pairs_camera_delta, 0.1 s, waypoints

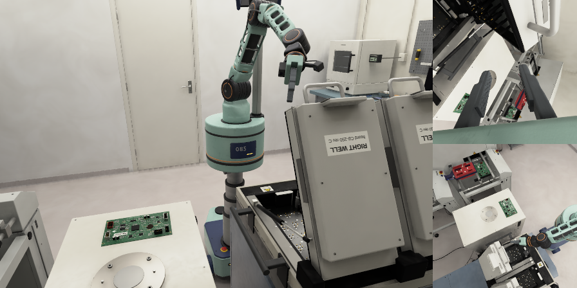R 220 -142 829, -21 85 -49, -12 -52 -85, 40. Camera 1523, -3 -94 -35

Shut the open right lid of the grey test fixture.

position x=+67 y=-52 z=-40 rotation rx=+3.7 ry=-8.7 rz=+2.4
